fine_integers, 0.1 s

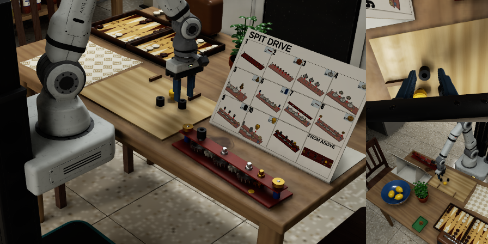R 403 -134 58, -2 -1 -100, -100 7 2, 41. Base. Camera -783 -1266 920, 63 60 -50, 70 -71 3
40286,-13379,5838,21264,-22901,-84,4087,0,0,0

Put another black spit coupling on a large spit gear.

41020,-12343,5409,21343,-22982,-46,4087,-10,-1,-1
